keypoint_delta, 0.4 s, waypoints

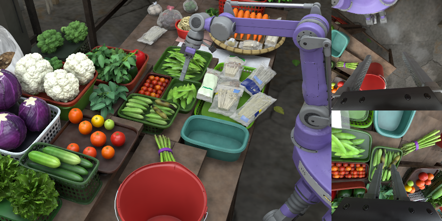R 51 946 1263, -28 93 -23, -19 -29 -94, 20. L 446 677 685, 0 100 1, 41 1 -91, 80. Camera 1179, -1 67 74, 100 2 0

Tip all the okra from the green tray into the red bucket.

R465585540490497495481492499 L521500486500499498500501498
